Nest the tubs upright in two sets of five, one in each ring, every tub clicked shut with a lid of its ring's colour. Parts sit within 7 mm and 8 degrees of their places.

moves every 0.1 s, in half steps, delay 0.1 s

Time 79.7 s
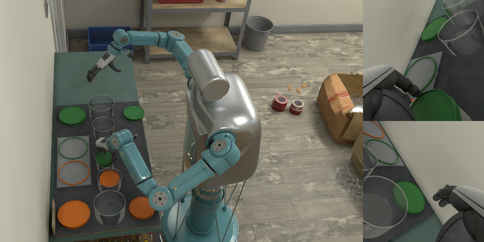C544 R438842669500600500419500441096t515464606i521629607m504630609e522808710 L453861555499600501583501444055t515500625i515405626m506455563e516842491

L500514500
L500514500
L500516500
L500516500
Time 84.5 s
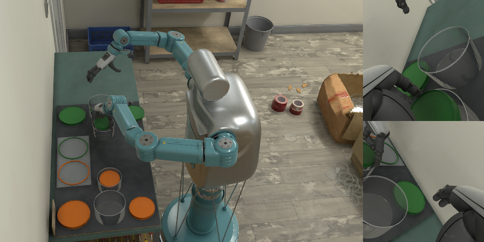C544 R438842669500600500419500441096t515464606i521629607m504630609e522808710 L444859609500600501578501437059t515503624i515402626m506455563e499812530

L500480500t500505500i500495499m500500502
L500492500t500508499i500494498m500501506
Lt501506499
Lm500500506
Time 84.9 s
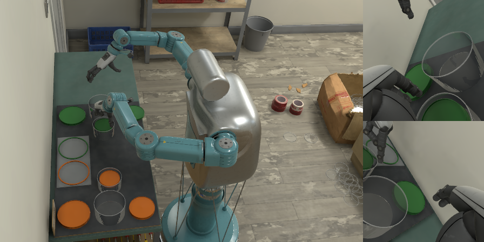C544 R438842669500600500419500441096t515464606i521629607m504630609e522808710 L444856609500600501578501437067t515510624i515399625m506456567e498810530

Lm500500506
Li501495498m500500505
Lt500507497i502488495m500498512
Lt498515493i504481491m498474536
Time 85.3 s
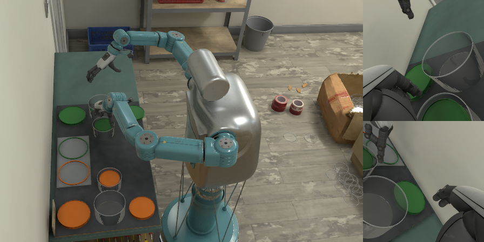C544 R438842669500600500419500441096t515464606i521629607m504630609e522808710 L444856609500600501578501437069t515512623i515398625m506456574e499810530

Lt499520487i505476485m498436539
Lt499518487i504479485m499421521
Lt499510490m500443500
Lt499505495i501494494
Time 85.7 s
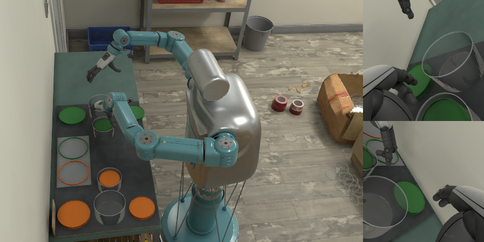C544 R438842669500600500419500441096t515464606i521629607m504630609e522808710 L444856609500600501578501437096t514533610i520373611m504387615e498810530

Lm500489495
Lt502501498
R503500498t500505505i500495505m500494505 L503500494t502495504i500508506m500504504
R512500493500496500500t500511509i500489509m500488509 L507500484t501489509i500513510m500511510
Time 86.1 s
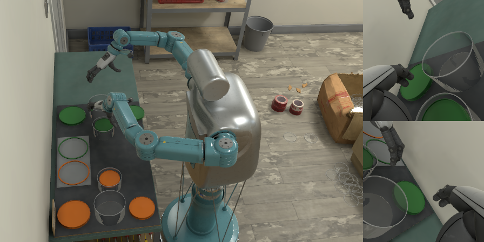C544 R438842669500600500419500441096t515464606i521629607m504630609e522808710 L444856609500600501578501437096t514536607i521370607m504371609e498810530

R526500485500492500500i500493506m500493505 L516500468t500489509m500511509
R543502475500490500500t500504502i500497501m500499500 L527500447i500505504m500505504
R559512466500486500500t500496497i500498501m500499501 L536500431500498500500t500501500i500501500m500501500
R569524460500482500500t500498499i500496503m500496503 L540500421t500497501i500505502m500503500e509500407
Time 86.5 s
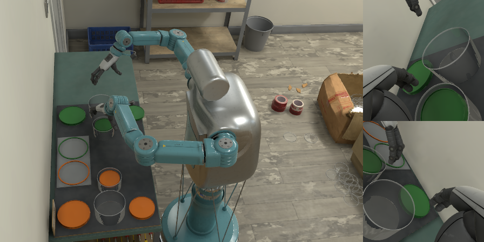C544 R445842665500600500423499436096t515473614i521621614m504622614e527803712 L448856601499600501578501438096t515525616i521382617m504381618e498812517

R574540460498480501500t500500501i500497503 L543500418499498498500t500502498i500501501m500501501e515498406
R574554460498480501500t500503502i500498502m500497502 L544500417499498498500t500498501e521500409
R574562460498482501500t500503502m500499501e531474505 L544500417t500495502i500502501m500502501e527502411
R574562457497482499500t500503502i500498501 L543500415499498498500t500499501i500499500m500499500e533502414
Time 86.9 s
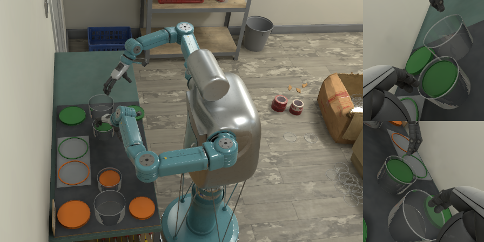C544 R460852656499600500433499426096t515473615i521618617m504618618e536794714 L457856584499600501579502439096t515524616i521383617m504382619e502812497

R569562460499482498500t500508503i500493502m500497501 L543500415m500499500e539502415
R562564464500484500500t500501501i501500500m500500501 L543500418500498500500e544502417
R548562472500486500500i500502499m500501500 L543502418e549498421
R531558482 L542500416499498498500
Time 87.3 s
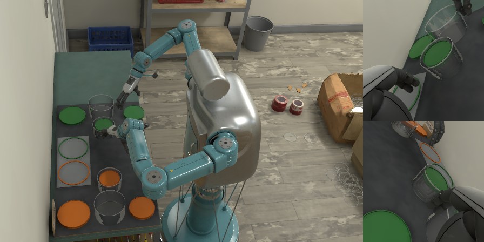C544 R474865648498600499442498419096t515478617i521615618m504617619e537794714 L466856566498600501580502440096t515524617i521382617m504382619e512812479

R516548491500496500500 L543500415
R505536497 L544500417499498498500
R500520500 L544500417
L543500418500498500500
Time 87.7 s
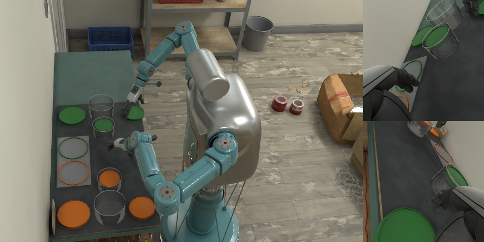C544 R477874647498600499444498417096t515476617i521617617m504618618e535796714 L473856550498600501581502441096t515524617i521382617m504382619e522812468

L542500416
L542500416499498498500
L543506418501498497500
L543514418
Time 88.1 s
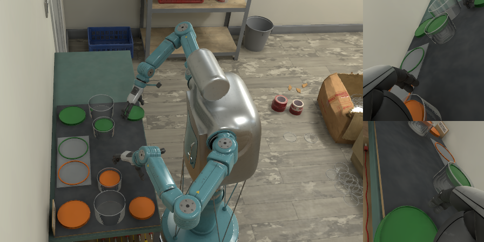C544 R477875647499600499444498417096t515476617i521617617m504618618e535796714 L483856530498600501581502442096t515524617i521382617m504382619e545810452

L543528418500498500500
L543548418500496500500
L540560421
L536564431
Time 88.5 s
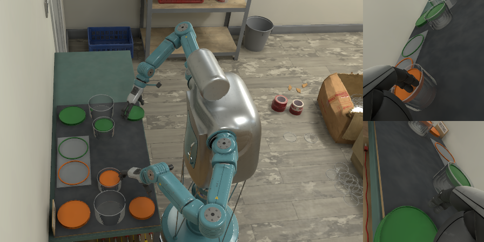C544 R477875647499600499444498417096t515476617i521617617m504618618e535796714 L492863513498600502583503444096t515524617i521382617m504382619e566809447

L527556450
L515540470
L505522485
L501510495
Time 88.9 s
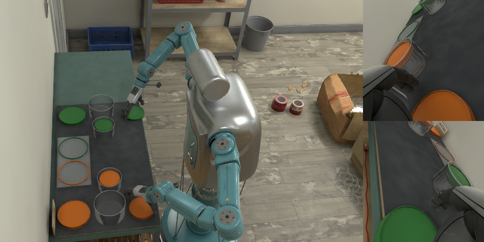C544 R477874647499600499444498417096t515476617i521617617m504618618e535796714 L497873504498600502583502444096t515524617i521382617m504382619e573809447

hold
hold
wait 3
L499498503
hold
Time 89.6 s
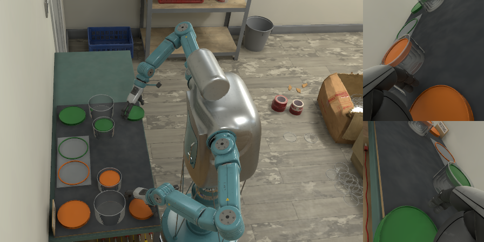C544 R477874647499600499444498417096t515476617i521617617m504618618e535796714 L497874504498600501583502444096t515524617i521382617m504382619e573809447

hold
hold
R502510499t500506503i500495503m500494504 L500510500t500494503i500508504m500506503
R503516498499500498500t500512507i500490507m500488507 L501518502t500489506i500513507m500512506
R502514499t500512506i500489507m500487506 L500516500t500489506i500513507m500512506
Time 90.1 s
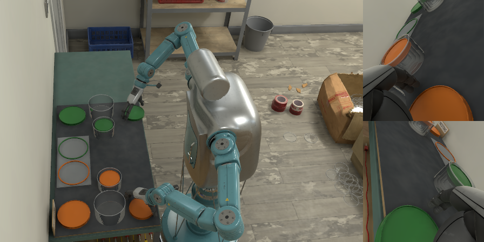C544 R477876646499600499444498417096t515481620i521613620m504613622e535797714 L497876504498600501583502444096t515519619i521389621m504388622e572810447

R500506500i500488505m500488503 L500508500500498500500i500511504m500511504
Rt500502501i500497501m500495501 Lt500497501i500501501m500499500
R500502500500500500500t500503501m500501500 L502502499t500488503i500506502m500500499
Rt500514504i500493502m500499500 Lt501477504i500512503m500503500
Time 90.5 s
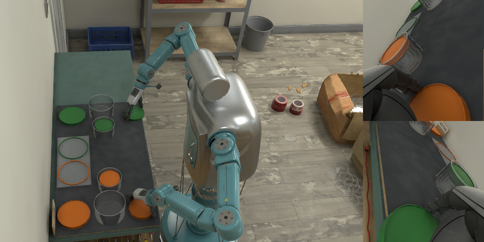C544 R477877646499600498444498417096t515484622i521608623m504606625e534797714 L497876504498600501583502444096t515515622i521393624m504393624e572810447

R501504502t501525505i500486504m500495501 L500502500t501472504i499519504m500508501
R500502500t501530505i499481505m500491501 Lm500508501
R500500500 L500498500t501472505i499524505m500513502
R500492500i499480505m500490501 L500490500
R497482499t501527504 L500476500
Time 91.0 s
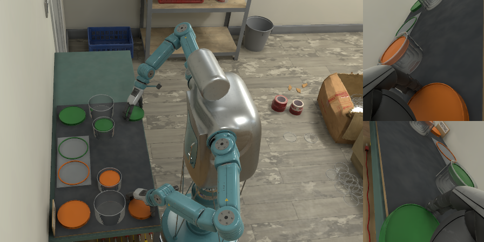C544 R477876646499600498444498417096t515488623i521608623m504607625e535797714 L497876504499600501583502444096t515513622i521394624m504395625e573810447

R490462490 L500454500i499520504m501509501
R481448479 L498434501t501468505i499520504m501510501
R468438461 L493426504
R456434447 L483426510
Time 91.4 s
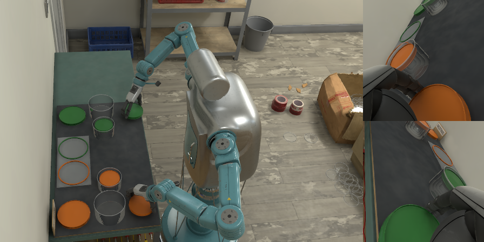C544 R474868643499600498444498417096t515488623i522608623m504607625e533799714 L497865504498600501583502444096t515514622i522395624m504396625e574807446

R446434439 L464438525e450492501
R441436435 L442452540t501468505i498522504
R439440434 L426472552
R439446431e406554441 L418490559
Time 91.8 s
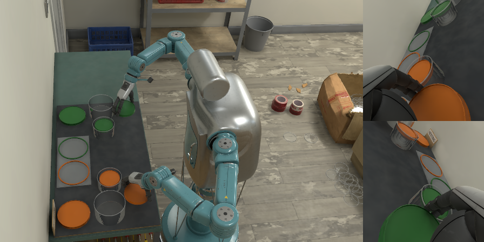C544 R463854630499600498444498417096t515488623i522608623m504607625e517814707 L488853510498600501583502444096t515514623i521395624m504396625e559806448

R442470432 L417498560
R443496434 L417500560
R447524436 L420506558
R452536445 L426510552
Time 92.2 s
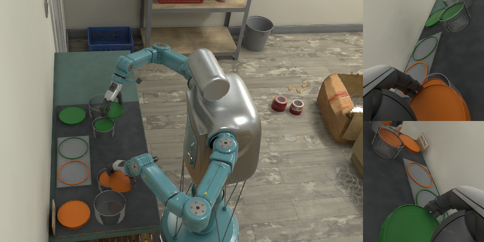C544 R452849618500600498444498417096t515488623i522608623m504607625e503821697 L473853521499600501583502444096t515514623i521395624m504396625e542808453

R465532460 L446510538
R479520475 L466508524
R491508489 L484506512
hold
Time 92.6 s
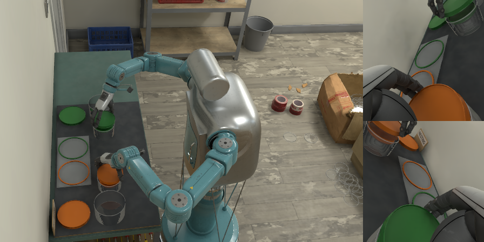C544 R444855609499600498444498417096t515488623i522608623m504607625e496826687 L461855530499600501583502444096t515514623i521395624m504396625e529810462

hold
hold
Rt501526504i498479505m501489501
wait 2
L502500499
Rt501525504i498481504m501491501
Rt500523504
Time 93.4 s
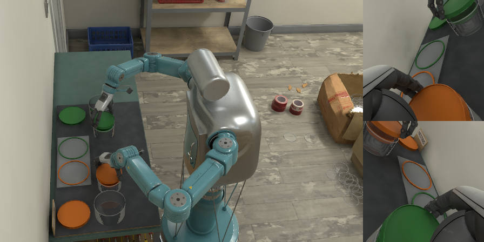C544 R444855609499600498444498417096t515488623i521607624m504606625e496826688 L460855530498600501583502444096t515514623i521395624m504396625e529810461

Ri498483504m501492501
hold
R500504500 L500504500
R501510502499500498500 L500510500
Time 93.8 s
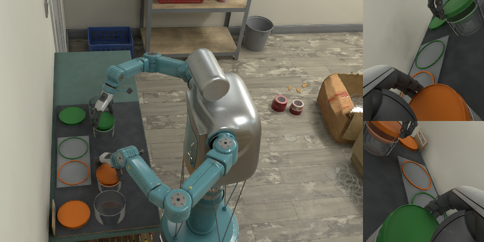C544 R444855609499600498444498417096t515487623i521607624m504606625e496826688 L460855530498600501583502444096t515514623i521395624m504396625e529810461

R499516503 L500518500
R499520503499500498500 L500520500
R500520500 L500518500
R500516500 L498514501
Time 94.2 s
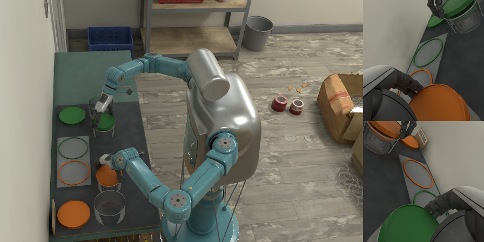C544 R444859609500600498444498417096t515487623i521607624m504606625e497828688 L460859530498600501583502444096t515514623i521395624m504396625e529812461

R500512500 L498514501
R500514500 L500516500
R500516500 L500516500
R500516500 L500514500
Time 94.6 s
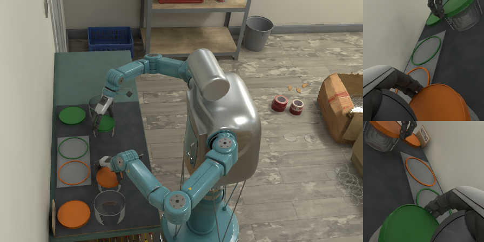C544 R444862609500600498444498417096t515487623i521607624m504606625e497829688 L460862531498600501583502444096t515514623i521395624m504396625e529813462

R500512500 L499514498
L500516496
Lt498469505i498519504m501511501
hold
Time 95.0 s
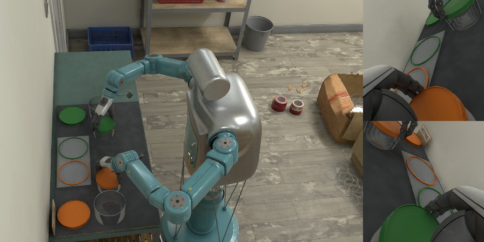C544 R444863609500600497444498417096t515487623i521607623m504606625e498829688 L461862531498600501583502444096t517513623i521397625m504396625e529814462

hold
R500498500t499522504i499483504 L500502496
R500482500 L500486496t497470505
R500456500 L498460497
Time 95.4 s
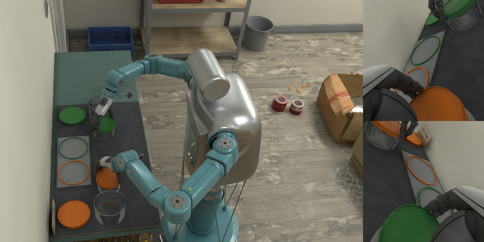C544 R444862609500600498444498417096t514487623i521607624m504606625e497829688 L460861531499600501583502444096t516512623i521397625m504395625e529813462

R500432500 L499430498e498464497
R498424508 L501420497e498456497
R495424519 L503422489
R489434545 L506432466
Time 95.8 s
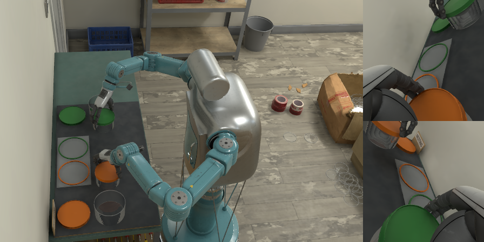C544 R443847611500600498444498417096t514487623i521607624m504606625e495823688 L460846529498600501583502444096t514513623i521397625m504395625e529806461

R486446568 L510444441
R481466587t501523504 L514468416
R479486595 L516488400
R477502596 L517504398498500501500
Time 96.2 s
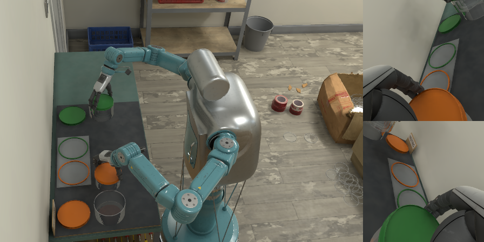C544 R440839628500600497445498417096t514487623i521607624m504606625e500818695 L463839513498600502583502444096t514513623i521397625m504395625e539803455

R480510590 L515508406
R484512569 L512512428t501470505m502512501
R490510543 L507512452
R495508519 L503508477
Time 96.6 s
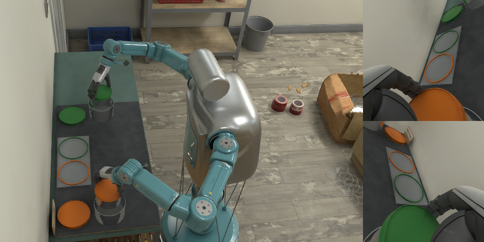C544 R437841642500600497445498417096t514487622i521607624m504606625e506817700 L466841498497600501583503444096t514513623i521397625m504395625e549805451

hold
Rt501522504i499485504
hold
hold
hold
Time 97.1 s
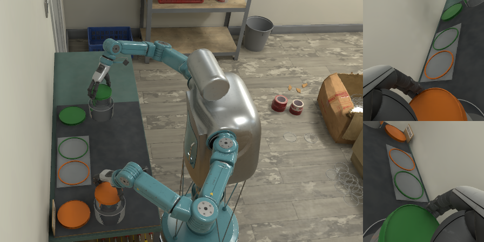C544 R437842643500600498444498417096t515487623i521607624m504606625e506817700 L466841497498600501583502444096t514513623i521397625m504395625e549805450

Lt502470505m501513501
Rt501521504
Rt501520504
Ri498485504
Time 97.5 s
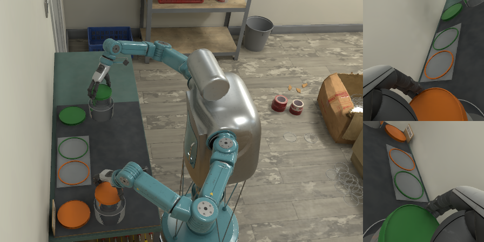C544 R437842643500600498444498417096t515487623i521607624m504606625e506817700 L466841497498600501583502444096t516513623i521397625m504396625e549805450

hold
hold
R500508500e505494504 L501508502504500495500
R500518500 L501520502506500494500
R500532500 L501536502504500495500
